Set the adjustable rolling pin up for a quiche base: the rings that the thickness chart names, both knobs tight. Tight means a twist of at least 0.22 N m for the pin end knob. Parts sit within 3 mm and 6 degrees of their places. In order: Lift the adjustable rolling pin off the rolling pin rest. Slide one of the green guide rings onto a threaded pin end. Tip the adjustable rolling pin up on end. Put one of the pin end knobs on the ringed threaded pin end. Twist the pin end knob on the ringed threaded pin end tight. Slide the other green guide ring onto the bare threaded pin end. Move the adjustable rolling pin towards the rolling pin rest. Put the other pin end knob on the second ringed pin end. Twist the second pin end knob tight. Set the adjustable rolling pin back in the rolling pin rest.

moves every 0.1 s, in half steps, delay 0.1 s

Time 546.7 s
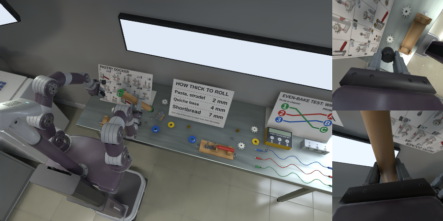C560 R447807452512478597414547521044e439752393 L388806463525595517501518402034e355707405

L551386465488442458500
L554388460480446463500
L557390455476452467500
L563396454473458475500
L568404450472466481500
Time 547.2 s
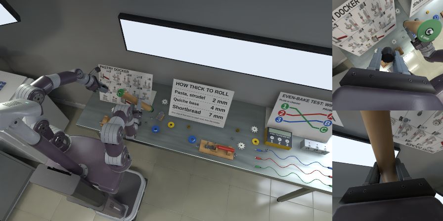C560 R447807452512478597414547521044e439752393 L402778453544587522550497414034e349697386

L570426449475476487500
L569450451479486492500
L559482463484494495500
L548506478490498497500
L531516488495500497500
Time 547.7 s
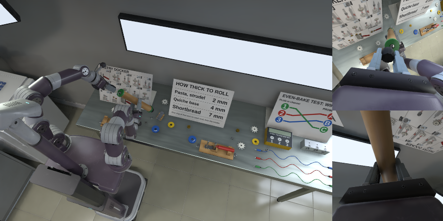C560 R447807452512478597414546521044e439752393 L419765443548587514562478425034e350695382

L515512495
L505506496
hold
hold
hold
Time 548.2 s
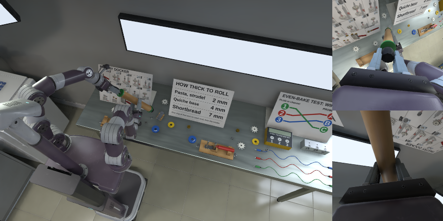C560 R447807452512478597414547521044e439752393 L422768442548587513562476425034e353696384

hold
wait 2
L504504498
L510508499
L510510499
L505506499501500498500
